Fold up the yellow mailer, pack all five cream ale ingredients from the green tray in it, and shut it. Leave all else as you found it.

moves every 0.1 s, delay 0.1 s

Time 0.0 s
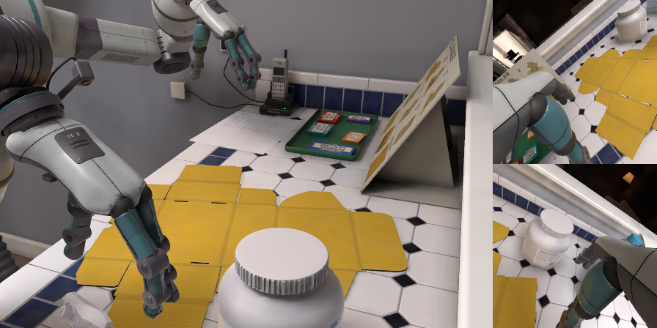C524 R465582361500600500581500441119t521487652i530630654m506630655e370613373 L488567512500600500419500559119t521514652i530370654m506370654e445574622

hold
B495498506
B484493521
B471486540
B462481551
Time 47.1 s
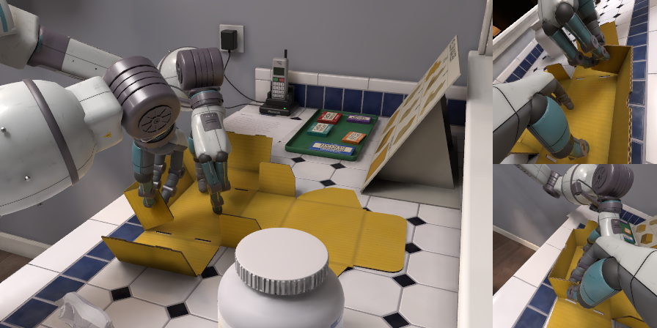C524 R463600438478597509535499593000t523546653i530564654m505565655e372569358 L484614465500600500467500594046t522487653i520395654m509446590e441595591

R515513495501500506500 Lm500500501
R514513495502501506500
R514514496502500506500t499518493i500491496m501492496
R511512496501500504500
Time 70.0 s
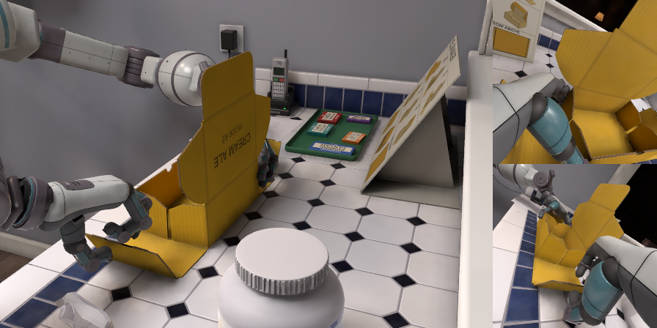C524 R455605406526594522572466560014t524532633i526580635m508554593e320576335 L492606480463556426408492539119t522522646i530364649m506364650e421587624

Rt500503500i501495500
Rt500503500i500496500
Rt500503500i500496500
Rt500504500i500496500
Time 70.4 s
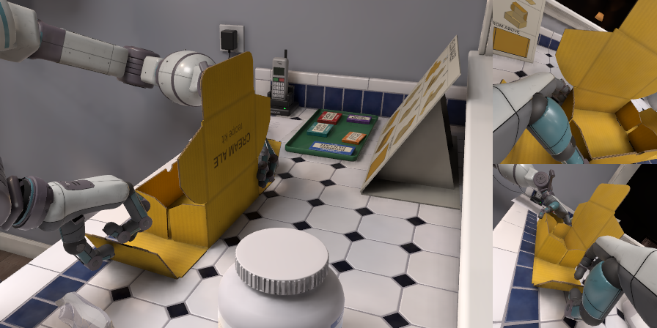C524 R455605406526594522572466560008t524536633i527575635m508554593e320576335 L492606480463556426408492539119t522522646i530364649m506364650e421587624

Rt500504500i501495500
Rt500504500i501495500
Rt500504500i501495500
Rt500504500i500495500
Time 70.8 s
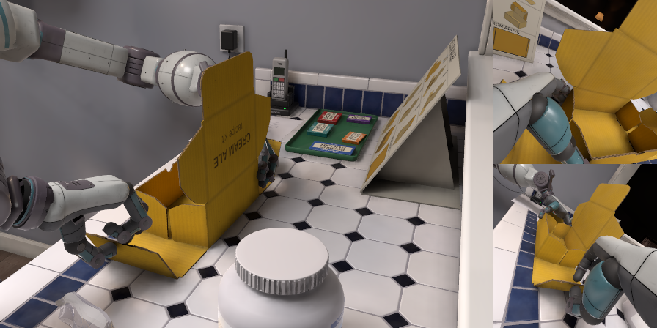C524 R455605406526594522572466560001t524540633i528569635m508554593e320576335 L492606480463556426408492539119t522522646i530364649m506364650e421587624

Rt500505500
Rt500505500
R501496501499500502500t500502499i500498499
R502486503495500505500t501504497i501495497m500500497
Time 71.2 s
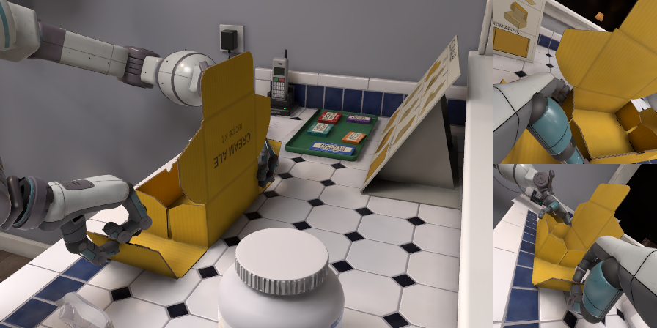C524 R455605406526594522572466560000t524544634i527567636m508554592e320576335 L492606480463556426408492539119t522522646i530364649m506364650e421587624

R504476506493500508500t501507496i502492495m500499496
R507473513492501509500t501507496m500500496
R509475518492501509500t501508496i502491495m500500496e537477505
R511478521493500509500i501492496m500500496e540478508
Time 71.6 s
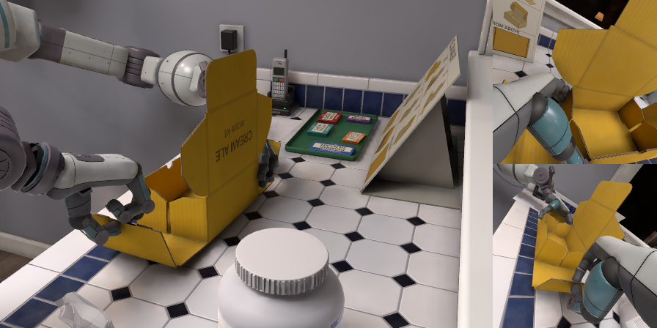C524 R457596410516598513575480563000t524544633i528565635m508554588e333568336 L492606480463556426409492539119t521523646i530363649m507364650e421587624

R512479523493500508500m500500496e541480511
R512482525493500508500t502508497m500500496e541481513
R512484527493500508500
R514487528493500508500m500500496
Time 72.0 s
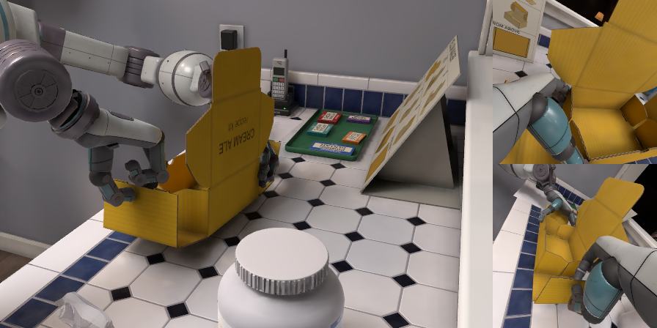C524 R462587420502600502577497564000t522544633i528566636m509554583e350560341 L492606480463556426409491539119t521523646i530362648m507364650e421587624

R515490530493500508500
R515494531494500507500 L500501499
R515497531494500507500t504509496m500502499e538485524 Lt500496501i498507503m500503501
R515500531493501507500e539483527
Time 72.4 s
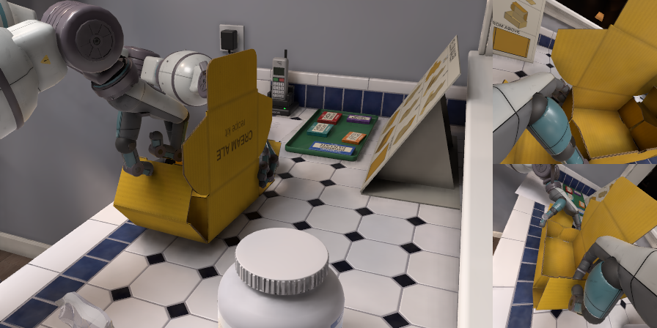C524 R466584431492599493576511564000t522544633i528566636m509554580e367553351 L492606480463556426408491539119t521522646i530363648m506364650e421587624

R514502528494501506500e533487525
R509503517497500504500
hold
R500500499
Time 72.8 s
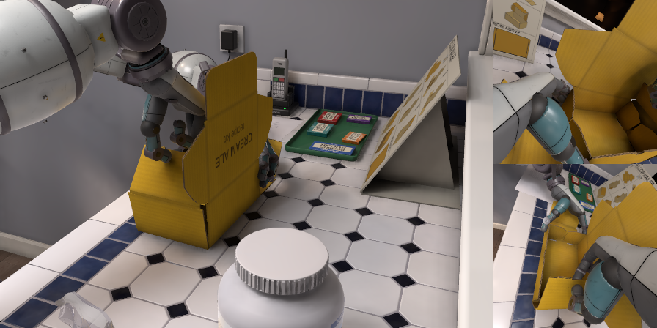C524 R471585439483598486575522563000t522544633i528565636m509556579e377549358 L492606480463556425408492539119t522522646i530362649m506364650e421587624

hold
Rt505509496m500500499
Rt505506500i500497501m501500500
Rt503494512i497515515m500499503
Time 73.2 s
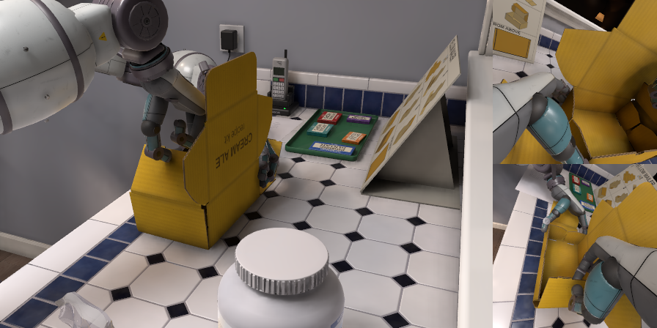C524 R470585439484598486575521563000t522543633i528565636m509556579e377549358 L492606480464556425408492539119t521522646i530363649m506364650e421587624

Rt501469521i494543520m500498508
Rt495451516i495556512m500498510
Rt497455506i498541502m500499509
Rt498477499m500501507
